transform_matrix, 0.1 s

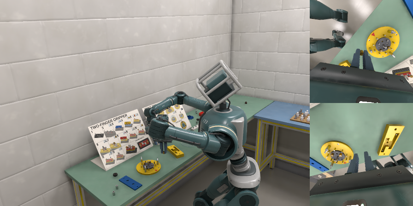R 443 -85 113, -22 16 -96, -59 -81 1, 18. L 370 43 123, 1 0 -100, 100 -1 1, 10. Base. Camera 63 1309 861, 25 -92 -31, -97 -24 -6
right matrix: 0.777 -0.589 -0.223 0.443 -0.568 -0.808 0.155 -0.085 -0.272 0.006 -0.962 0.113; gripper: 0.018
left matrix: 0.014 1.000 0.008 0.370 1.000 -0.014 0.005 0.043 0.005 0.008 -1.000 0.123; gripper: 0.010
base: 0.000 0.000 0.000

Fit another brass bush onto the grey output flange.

right matrix: 0.787 -0.582 -0.206 0.416 -0.566 -0.813 0.137 -0.142 -0.247 0.009 -0.969 0.113
left matrix: 0.014 1.000 0.008 0.370 1.000 -0.014 0.006 0.043 0.006 0.008 -1.000 0.123; gripper: 0.000
